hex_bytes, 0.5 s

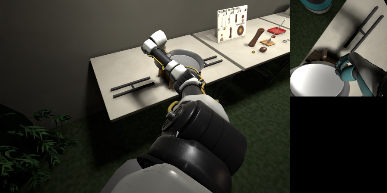R 152 526 708, 71 57 41, -57 81 -13, 0, tips 16 48 122, 25 59 123, 6 61 124, -11 43 56, -22 41 51. Base. Head -55 50. Camera 702, 0 77 64, 100 0 0

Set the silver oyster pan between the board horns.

7B78048057FE81A7B6FFF800800800800800800800800800800800800800800800800800800800800
